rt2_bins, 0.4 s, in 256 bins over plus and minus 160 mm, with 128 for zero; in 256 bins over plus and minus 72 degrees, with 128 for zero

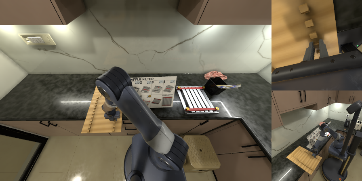R 306 335 23, 0 0 -100, 3 -100 0, 16. Base. Head 0 52. Camera 16 155 786, 62 0 -78, 0 -100 0

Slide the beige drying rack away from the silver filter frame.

0 153 141 127 128 128 128 255 128 128 128 128 128
